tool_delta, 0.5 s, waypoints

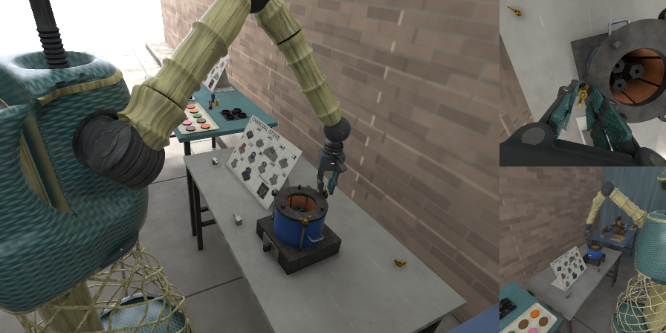R 298 654 900, 1 100 0, -100 1 3, 24. Base. Camera 892, 2 54 84, 100 -3 0

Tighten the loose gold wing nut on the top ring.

R502500499499499368524 B500500500
